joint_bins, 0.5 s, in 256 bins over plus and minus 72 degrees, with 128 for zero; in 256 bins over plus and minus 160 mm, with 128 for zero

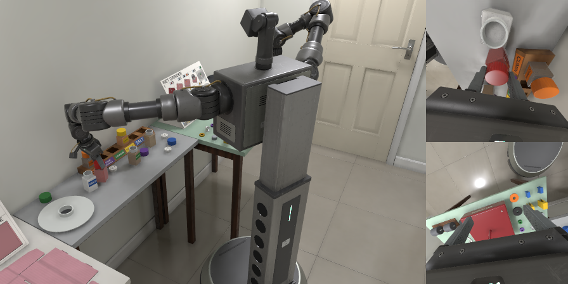R joints -36 130 32 137 -59 13 145, 369 -370 262, 0 1 -100, -31 95 0, 110. L joints 86 69 -105 75 -66 19 21, 478 552 94, 6 -28 -96, 98 22 0, 45. Torso joints 757. Base. Camera -905 927 996, 70 -51 -51, -59 -81 0

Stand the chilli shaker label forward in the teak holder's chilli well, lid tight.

128 128 128 128 128 128 128 255 140 107 98 108 118 145 43 77 127 128 128 128
